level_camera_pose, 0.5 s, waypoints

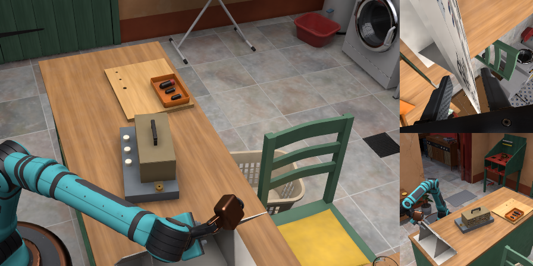R 54 1060 753, 35 72 60, -33 -50 80, 40. Base. Camera 1312, 4 67 74, 100 -5 0
R513765438535572560467450580040 B500500500

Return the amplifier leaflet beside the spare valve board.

R515767440535572560467450580040 B499500500
